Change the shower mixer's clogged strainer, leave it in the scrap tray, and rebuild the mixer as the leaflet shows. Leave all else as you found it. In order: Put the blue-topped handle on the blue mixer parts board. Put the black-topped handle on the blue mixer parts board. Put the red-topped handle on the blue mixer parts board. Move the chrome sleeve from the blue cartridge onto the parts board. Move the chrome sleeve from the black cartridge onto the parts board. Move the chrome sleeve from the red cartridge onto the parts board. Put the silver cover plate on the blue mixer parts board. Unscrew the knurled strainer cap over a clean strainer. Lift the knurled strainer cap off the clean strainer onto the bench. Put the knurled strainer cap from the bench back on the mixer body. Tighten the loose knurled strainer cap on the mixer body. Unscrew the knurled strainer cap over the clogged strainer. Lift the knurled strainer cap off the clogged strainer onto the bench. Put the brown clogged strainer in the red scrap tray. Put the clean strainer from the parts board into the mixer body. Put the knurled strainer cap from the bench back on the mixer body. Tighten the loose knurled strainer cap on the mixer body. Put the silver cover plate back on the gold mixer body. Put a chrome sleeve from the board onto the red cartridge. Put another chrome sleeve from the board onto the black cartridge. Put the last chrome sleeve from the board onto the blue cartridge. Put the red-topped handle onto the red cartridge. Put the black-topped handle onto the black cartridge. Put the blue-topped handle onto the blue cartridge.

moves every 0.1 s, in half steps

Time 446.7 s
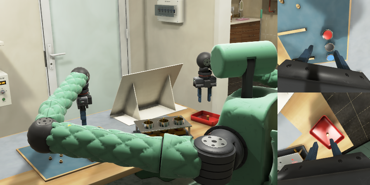C517 R585666718499600499598501521040e705646718 L431668658502600498477502597069e425628533

L442542494
L459554496
L476560498
L490560497e499530506
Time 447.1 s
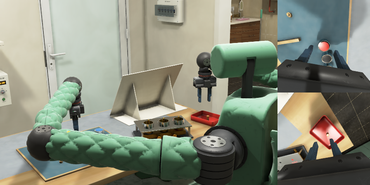C517 R585666718499600499598501521040e705646718 L423680658502600498477502597069e424634532

Re492504506 L498554497
L502544499
L502540499
L500528500e501514512
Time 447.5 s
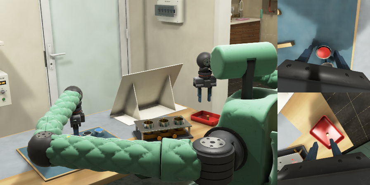C517 R585666718499600499598501521040e704647718 L423689658502600498477502597069e424639532

Re494496505 L499516498
hold
hold
L502494499500500500460
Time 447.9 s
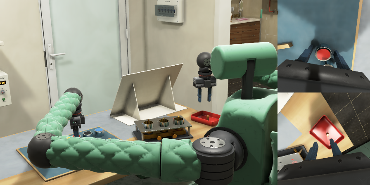C517 R585665718499600499598501521040e704647718 L423691658501600499477502597069e424640531

L500498497500500500460
L500496497500500500460e503498510
Re494496505 L500496497500500500460
L500496497500498500460e501502512
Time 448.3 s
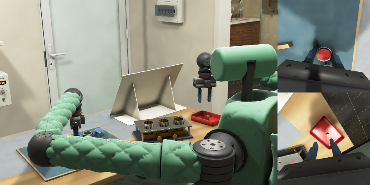C517 R585665719499600499598501521040e704648719 L423690658501600498477502597046e424639531

Re497484502 L500496497502500499490
L501504494500500500490
L500498497500500500490
hold
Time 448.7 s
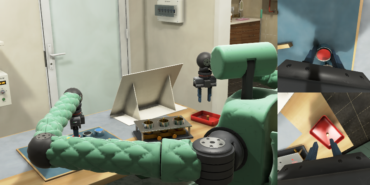C517 R585666718499600499598501521040e704647718 L423691658502600498476502597046e424640532

hold
hold
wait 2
L500484497e501492512
Re494496505 L500472497
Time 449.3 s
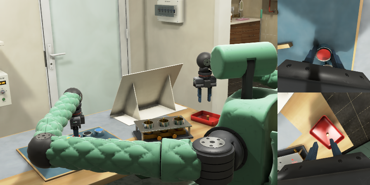C517 R585666718499600499598501521040e705646718 L423690658502600498476502597046e424640531

L500458497e503480513
Re490508507 L503460498
L506440501e504470515
Re492504506 L513448497
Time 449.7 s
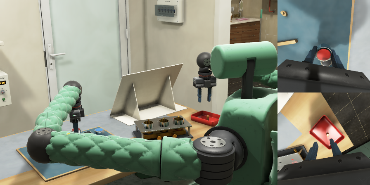C517 R585666718499600499598501521040e705647718 L424682658502600499476502597046e424635532

L526440501
L543450500
L559458505e505480524
L569472508
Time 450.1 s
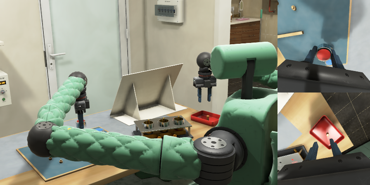C517 R585666718499600499598501521040e705647718 L432671659502600499476502597046e425630533

L576480507
L583482507
L584478508e510488533
L587476509
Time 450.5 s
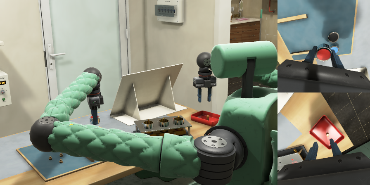C517 R585666718499600499598501521040e705647718 L448668661501600499476502597046e426627538

L590474509
L590474509
L593478509
L594478508
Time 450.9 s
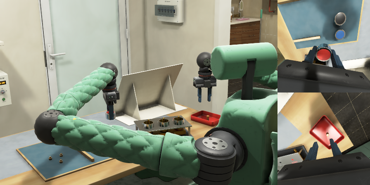C517 R585666718499600499598501521040e704647719 L467663664501600499476502597046e428624545

L594476508e518484549
L596476507
L597478509
L597486509
